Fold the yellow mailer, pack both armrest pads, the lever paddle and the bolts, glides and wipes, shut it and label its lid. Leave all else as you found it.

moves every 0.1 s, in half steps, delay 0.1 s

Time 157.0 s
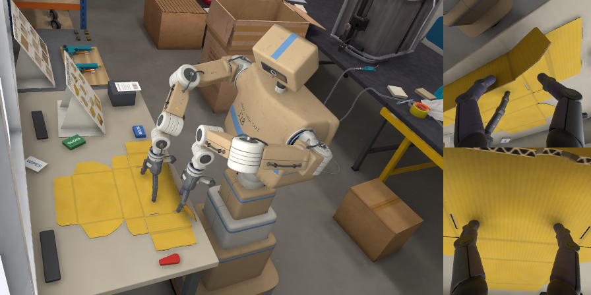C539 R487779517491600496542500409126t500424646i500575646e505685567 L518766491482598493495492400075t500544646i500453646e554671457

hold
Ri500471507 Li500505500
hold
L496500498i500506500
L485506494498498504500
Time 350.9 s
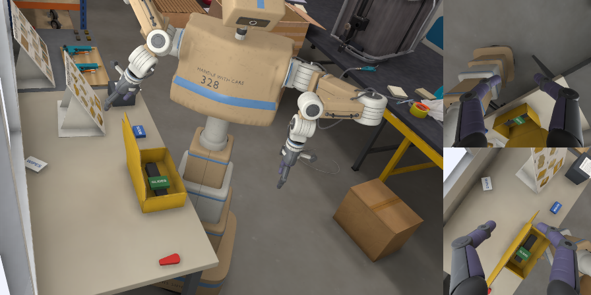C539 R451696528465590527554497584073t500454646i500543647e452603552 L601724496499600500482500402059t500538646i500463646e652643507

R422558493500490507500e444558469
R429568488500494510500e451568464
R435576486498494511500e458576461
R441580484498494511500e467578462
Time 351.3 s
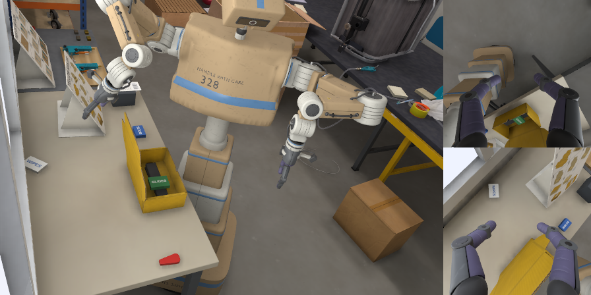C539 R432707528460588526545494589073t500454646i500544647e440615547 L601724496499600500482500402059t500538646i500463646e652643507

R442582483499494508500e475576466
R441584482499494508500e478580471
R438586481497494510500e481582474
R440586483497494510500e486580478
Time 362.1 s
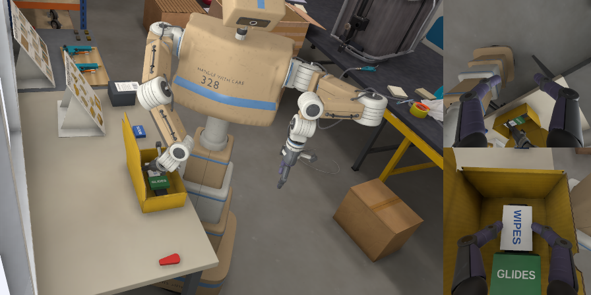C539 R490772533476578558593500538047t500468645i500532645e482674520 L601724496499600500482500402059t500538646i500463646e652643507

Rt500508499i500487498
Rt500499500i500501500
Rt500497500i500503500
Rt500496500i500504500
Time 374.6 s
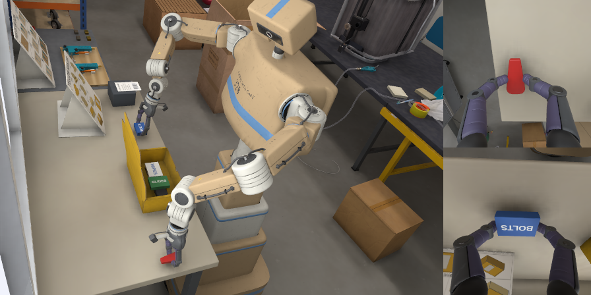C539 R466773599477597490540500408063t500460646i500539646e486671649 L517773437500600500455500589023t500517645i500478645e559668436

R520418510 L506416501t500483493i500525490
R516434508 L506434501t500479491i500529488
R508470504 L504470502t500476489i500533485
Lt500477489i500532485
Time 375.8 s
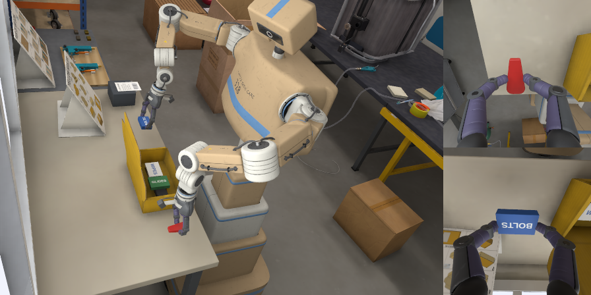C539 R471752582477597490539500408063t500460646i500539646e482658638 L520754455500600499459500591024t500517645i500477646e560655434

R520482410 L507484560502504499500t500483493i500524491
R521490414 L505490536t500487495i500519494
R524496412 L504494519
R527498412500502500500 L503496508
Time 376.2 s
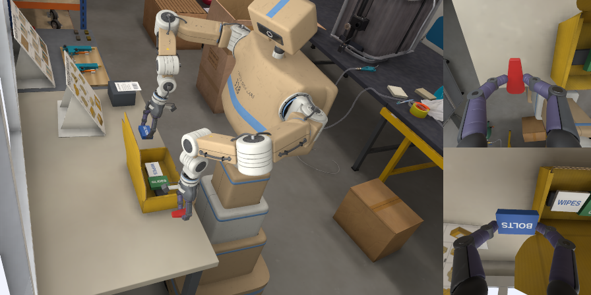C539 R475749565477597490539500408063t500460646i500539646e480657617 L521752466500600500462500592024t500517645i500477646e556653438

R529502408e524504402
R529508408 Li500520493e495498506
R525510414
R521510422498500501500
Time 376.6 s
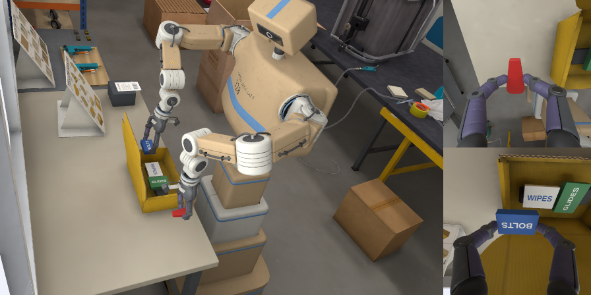C539 R481751542477597491538501408063t500460646i500539646e485659596 L521751467501600500462500592024t500517645i500477646e556653438

R517510440
R509504466
R504500485
hold
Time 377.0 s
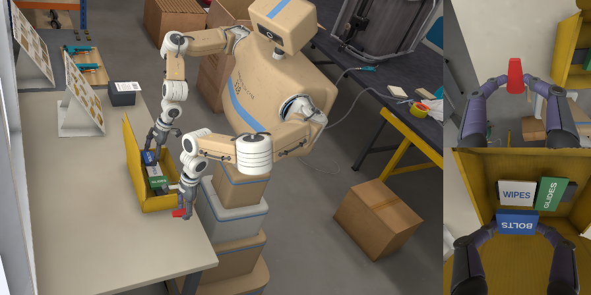C539 R483753530477597491538501407063t500460646i500539646e492662584 L521752467501600500462500592024t500517645i500477646e556653438

R501498502
hold
hold
hold
hold
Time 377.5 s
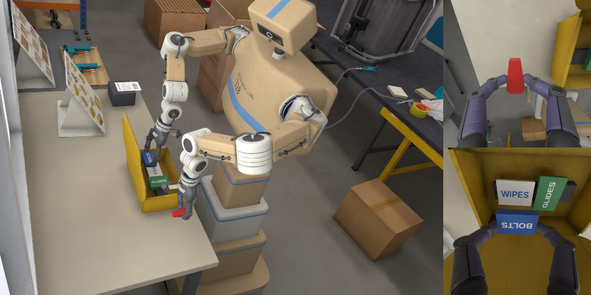C539 R483754529476597491538501408063t500460646i500539646e492662583 L521752467501600500462500592024t500517645i500477646e556653438

hold
R499496506 L501496504
hold
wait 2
R482526499
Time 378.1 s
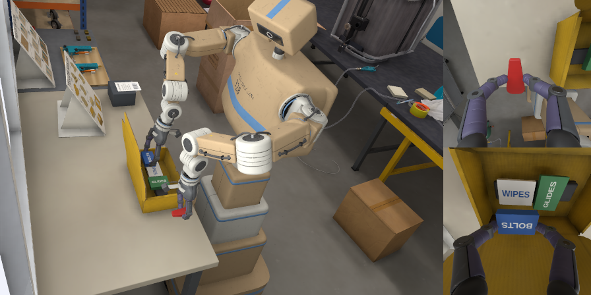C539 R483754530476597491538500408063t500460646i500539646e492662583 L521751467501600500462500592024t500517645i500477646e556653438

R462556496
R461562494500498500500 L500498503
R474554495
R487548500
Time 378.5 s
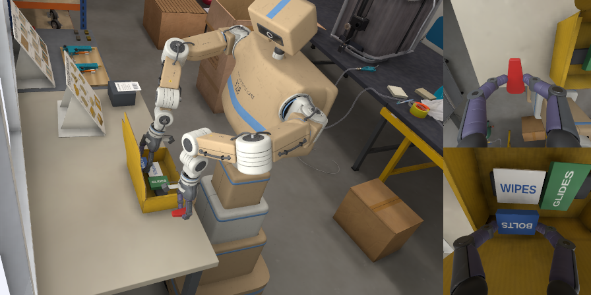C539 R478762529477597491538501408063t500460646i500539646e494669582 L521751467501600500462500592024t500517645i500477646e556653438

R497544502
R500544503
R499540506
R501522504498500501500
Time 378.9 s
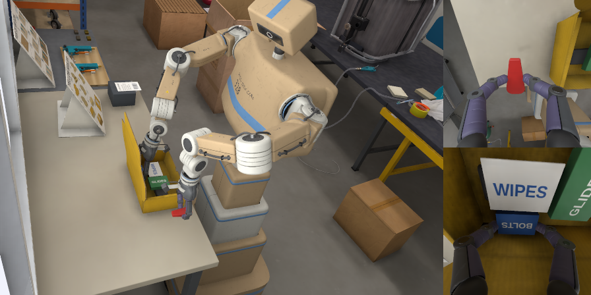C539 R475774528477597491539501408063t500460646i500539646e497677580 L521752467500600500462500592024t500517645i500477646e556653438

R502506503t500526494i500462488
Rt500509499i500486498
Rt500499500i500501501
Rt500497500i500503501
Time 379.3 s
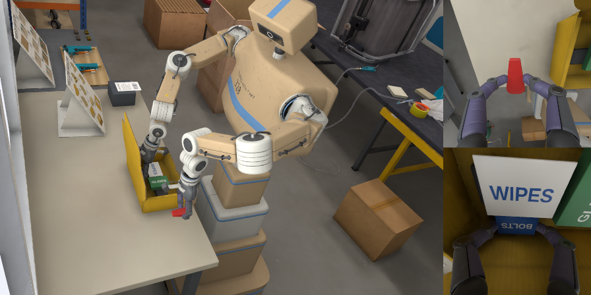C539 R474777528476597490539500408063t500459645i500539646e498679580 L521751467501600500462500592024t500517645i500477646e556653438

Rt500496500i500505500
Rt500492500i500509500
Rt500494501i500509500
Ri500505500
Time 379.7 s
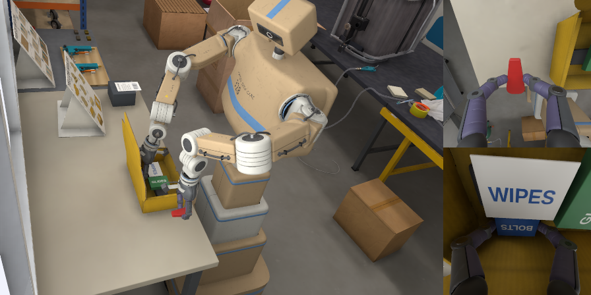C539 R474778528477597491539500408074t500454645i500544647e498679580 L521752467501600500462500592024t500517645i500477646e556653438

Rt500500501i500501500
Rt500501500i500499500
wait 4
R510456507
R517414510
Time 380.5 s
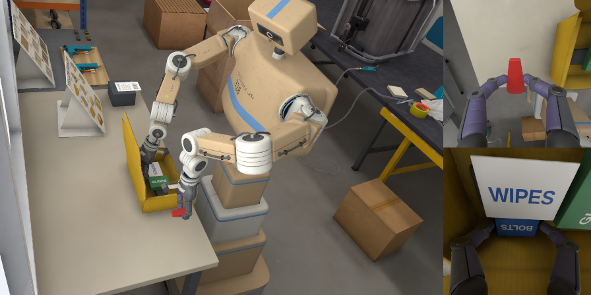C539 R475778528477597491539500408081t500451646i500549647e498679580 L521752467501600500462500592024t500517645i500477646e556653438

R522400513
R526404518
R522424526502492499500
R515444534503482498500
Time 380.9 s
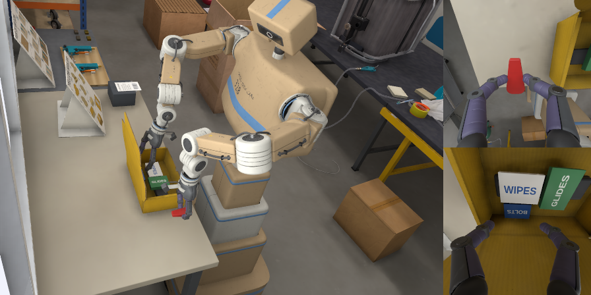C539 R479759530476597490539500408081t500451646i500549647e491667585 L521752467501600500462500592024t500517645i500477646e556653438

R508462547502472496500e475464544
R500474557502466496500
R497480560502464496500
R495484556505466496500 L500498510
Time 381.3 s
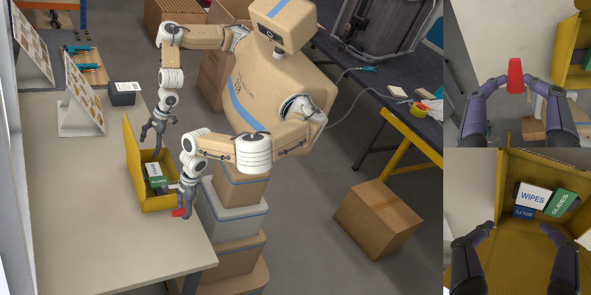C539 R481750539480597487556501417081t500451646i500549647e485658596 L521751467501600500462500592024t500517645i500477646e556653438

R494484555505464496500 L486498541
R495486556502464496500 L469500576
R496486555502466496500 L462502593
R496486555503464498500 L460502600
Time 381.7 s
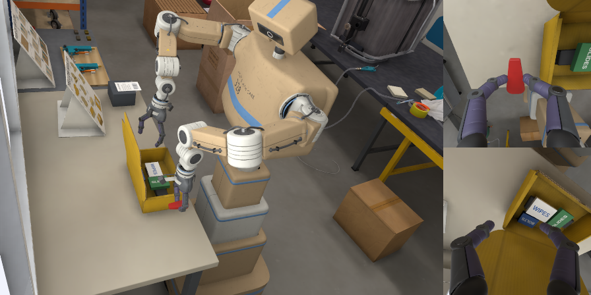C539 R479746553487598484579501438081t500451646i500549647e481655610 L516752478501600500462500592024t500517645i500477646e550654444

R494486549503464498500 L461502594
R490486547502464496500 L461504594
R484488539502466496500 L461504594
R482492529503466498500t500504500i500495500 L463502590
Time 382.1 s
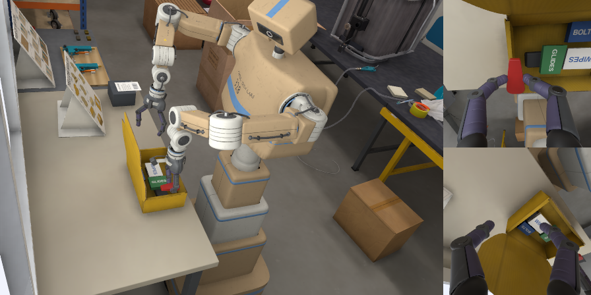C539 R478744562492598483591500459081t500451646i500549647e480652623 L508753496501600500462501592024t500517645i500477646e538657462

R476492521503464498500 L467502582500498503500t500486495i500522492
R471494514503464498500i500495500 L472502573t500483493i500526489
R463496508503466498500t500502500i500495500 L483500550t500480491i500530486
R457498500503464498500t500507500i500495500 L492498526t500485494i500523491
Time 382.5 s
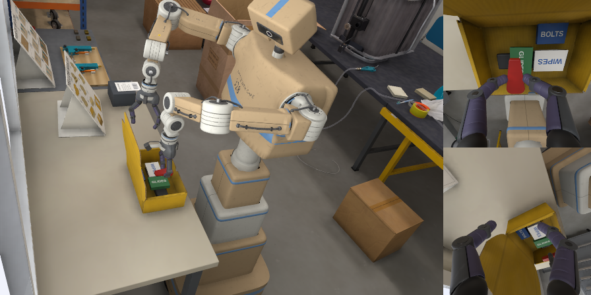C539 R471743568500599484599498488073t500455646i500544647e481651628 L500754517501600500461501592023t500517646i500477646e532660481

R454498492503464498500t500509500i500495500e500492460 L499498508t500487495i500519493
R452500489503466498500t500511500i500490500 L501498502
R452500489502466499500t500503499i500493499
R454500489502466499500t500511498i500480497
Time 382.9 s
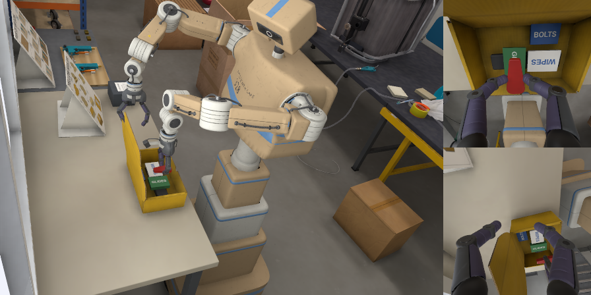C539 R460744567507599487599495515055t500465646i500537647e481650620 L498755519500600500461500592024t500517646i500477646e532660485

R457500492503468500500t500505500i500495500
R464498492503472500500i500496501
R475498494501482502500i500500501
R488498494501490502500t500510498i500483496
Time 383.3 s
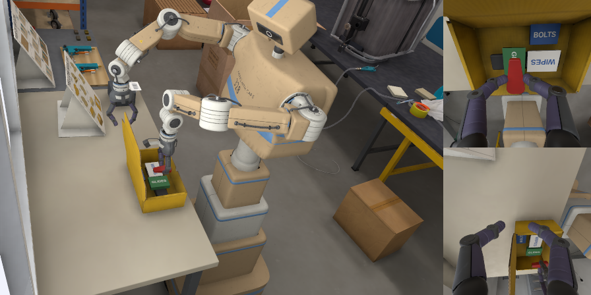C539 R450744565511599490593493537040t500470646i500528646e482651607 L498755519500600500461500592024t500517646i500477646e532660485

Rt500503500i500499500
R502496499498498501500t500508498i500490497
R503496500t500497501i500508502
Rt500497501
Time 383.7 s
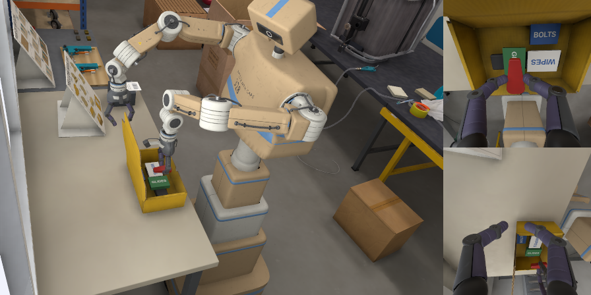C539 R449744564512599490591493540028t500476645i500521645e483652604 L498755519500600500461500592024t500517646i500477646e532660485

hold
hold
hold
hold
R507498500 L505498496
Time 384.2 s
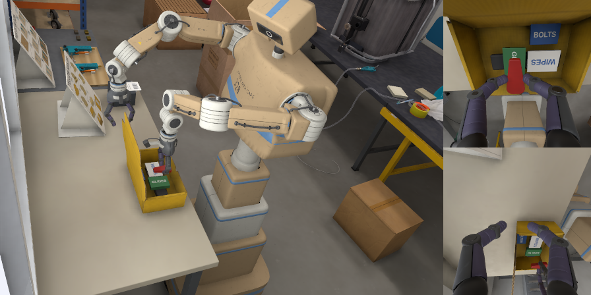C539 R449744564511599490591494540036t500473646i500526647e483652604 L498755519500600500461500592024t500517646i500477646e532660485

R509498498 L506498495
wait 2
R504496499
hold
L500508497502500499500
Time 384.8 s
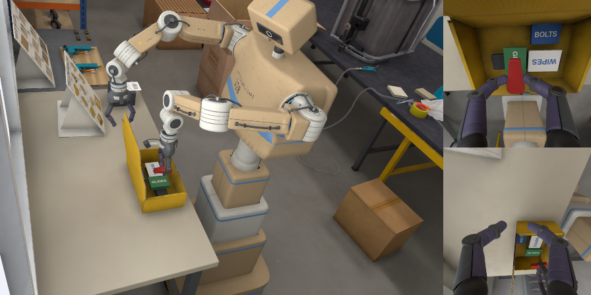C539 R449744564511599490591494540036t500473646i500526647e483652604 L499755519500600500461500592024t500517646i500477646e532660484

L497534492
L494554489
L495554494500500500500t500484493i500523491
R506496501 L499540496t500481492i500528489
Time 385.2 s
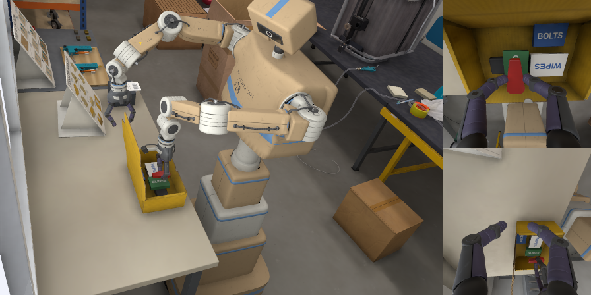C539 R449744564511599490591494540036t500473646i500526647e483652604 L498762517501600500461500592024t500517646i500477646e532665486

L503518498t500478490i500532486
L504502499t500486495i500520493
Lt500498499i500504499
Lt500502500i500498500
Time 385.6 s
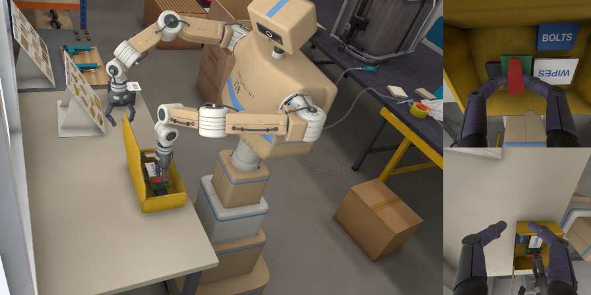C539 R449744564511599490591494540036t500473646i500526647e483652604 L497768517502600500461500592023t500517646i500477646e532669488

Lt500504500i500496500
Lt500511500i500492500
Lt500515500i500489500
Lt500511500i500494501
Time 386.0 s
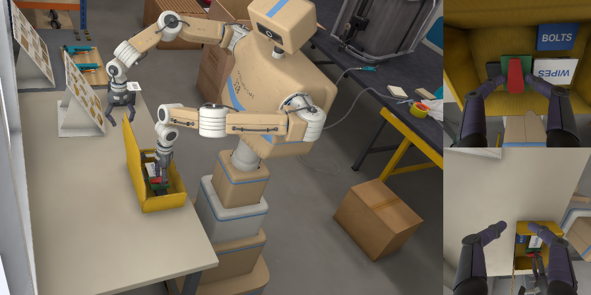C539 R449744564511599490591494540036t500473646i500526647e483652604 L497768517501600500461500592033t500522646i500473646e532669488

Lt500505500i500499501
hold
hold
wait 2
R509496498502500499500 L522466499498500501500t500507500i500492500
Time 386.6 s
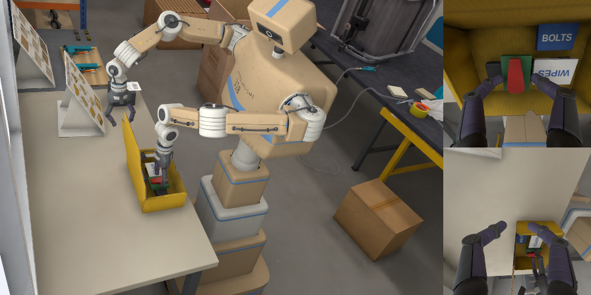C539 R449744564511599490591494540036t500473646i500526647e483652604 L497768517501600500461500592048t500533646i500468647e532669488

R512496499 L543438498498500504500t500505500i500494500
R512496499 L563442498498500507500t500516500i500483500
R510496500502502499500 L570464497498500507500t500521500i500479500
L553478500496500505500t500518500
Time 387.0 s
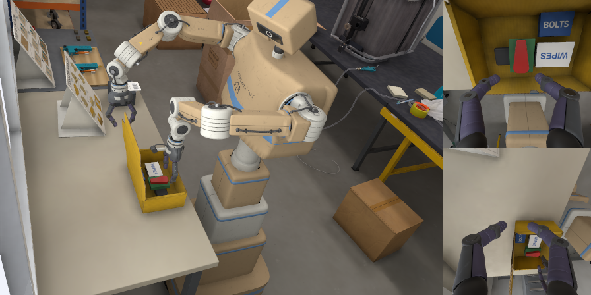C539 R451744564512599491591493540036t500473646i500526647e483652604 L505759517498600499461500592063t500540646i500461647e533663479

R504498499 L531486502i500489499
L516494501
L508496501500500500500
hold
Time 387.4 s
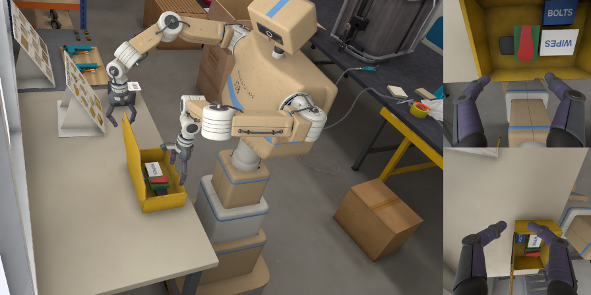C539 R451744563513599491592492539036t500473646i500526647e483652603 L512756517495600497461500592098t500558646i500443647e533661476

hold
hold
R514502479 L500538500
R523506458500500503500 L497578500
R526506451 L498590497500502500500
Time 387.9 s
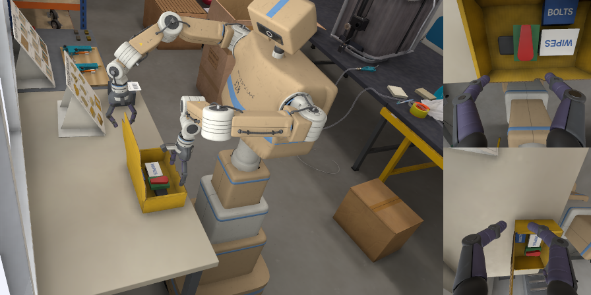C539 R451744563513599491592492539036t500473646i500526647e484653602 L512757517495600498461500592099t500558646i500443646e533663476

R525504454t500505500i500495500 L499588496
R517502472498500501500 L502562499
Rt500505500i500495500 L504536499
R502496503t500505500i500495500 L504524502
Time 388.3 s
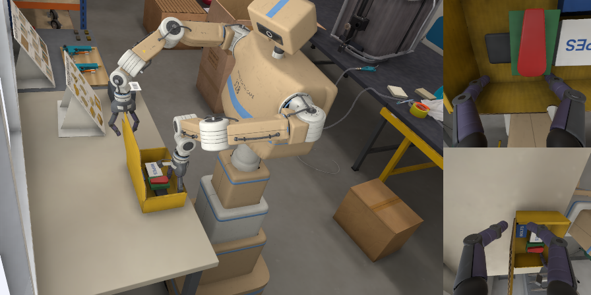C539 R456746552511599491592493539030t500477646i500523647e485654596 L511777517496600497462501592099t500558646i500443646e534675480

R501496502t500505500i500495500 L504522502
Rt500505500i500495500 L504524499
R503498500500502500500t500505500i500495500 L504522499500500500500
R512498503501514502500t500505500i500495500 Lt500502500i500503502
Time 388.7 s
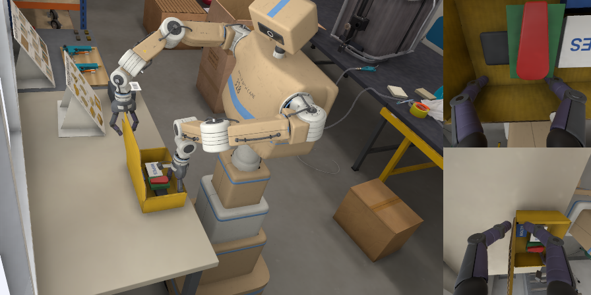C539 R456746553511599490592494539020t500482646i500519647e486655595 L511779517495600498462500592100t500556646i500440645e535677481

R519496506500528503500t500505500i500495500
R524496505498534504500t500499500i500495500e486506545 L506522498t500503501i500504503
R525496504498536504500t500499500i500495500 Li500505503
R524496499498536504500i500495500 Lt500503501
